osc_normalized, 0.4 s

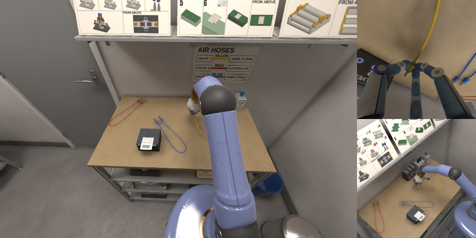R 659 93 74, 27 10 -96, -21 98 4, 7, tips 0 -24 146, 5 1 147, -5 1 147. Base. Camera 20 154 695, 68 3 -73, 4 -100 0

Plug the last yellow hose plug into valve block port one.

[0.240, -0.147, -0.128, -0.006, -0.005, -0.326, 0.80, 0.000, 0.000, 0.000, 0.000, 0.000, 0.000, 0.000, 0.000, 0.000, 0.000, 0.000, 0.000]
